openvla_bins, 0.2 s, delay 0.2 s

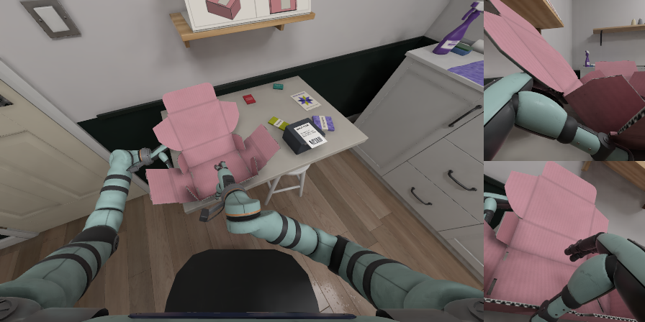R -80 67 528, -39 25 89, -4 -97 26, 81, tips 13 -11 103, 18 89 104, 4 89 105. L -229 -15 633, 85 41 34, -43 90 -3, 80, tips 42 24 93, 18 -67 105, 3 -68 105. Base. Head 0 47. Camera 1314, 0 -55 -84

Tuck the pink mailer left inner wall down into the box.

124 121 131 124 132 132 255 128 128 128 128 128 128 128 128 128 134 136 121 128 133 128 251 128 128 128 128 128 128 128 128 128 128 128 128 128 128
